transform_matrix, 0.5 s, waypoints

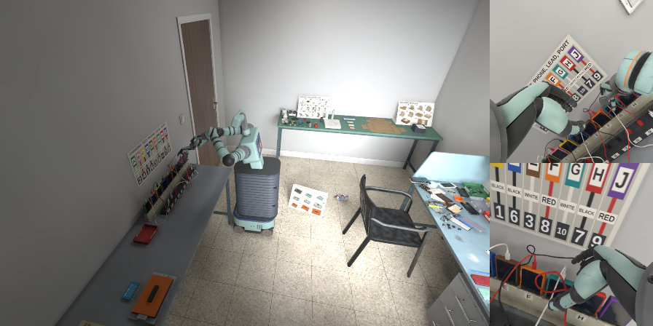R 631 255 1007, 28 51 -82, 96 -15 23, 51, tips 13 -4 104, 13 83 105, 5 37 62. L 466 308 1174, 35 -1 -94, -94 0 -35, 28, tips 13 -19 104, 18 -60 105, 4 -60 105. Base. Camera -231 1957 2147, 14 -82 -55, -99 -16 -1
right matrix: 0.010 0.961 0.275 0.631 0.847 -0.155 0.509 0.255 0.531 0.228 -0.816 1.007; gripper: 0.051; thumb: 0.013 -0.004 0.104; index: 0.013 0.083 0.105; middle: 0.005 0.037 0.062
left matrix: -0.004 -0.938 0.346 0.466 -1.000 0.002 -0.007 0.308 0.006 -0.346 -0.938 1.174; gripper: 0.028; thumb: 0.013 -0.019 0.104; index: 0.018 -0.060 0.105; middle: 0.004 -0.060 0.105
base: 0.000 0.000 0.000

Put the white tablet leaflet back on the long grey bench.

right matrix: 0.010 0.961 0.275 0.619 0.850 -0.153 0.504 0.201 0.527 0.229 -0.819 1.115; gripper: 0.052; thumb: 0.013 -0.005 0.104; index: 0.012 0.083 0.106
left matrix: -0.004 -0.938 0.345 0.466 -1.000 0.002 -0.006 0.307 0.005 -0.345 -0.938 1.173; index: 0.018 -0.061 0.105
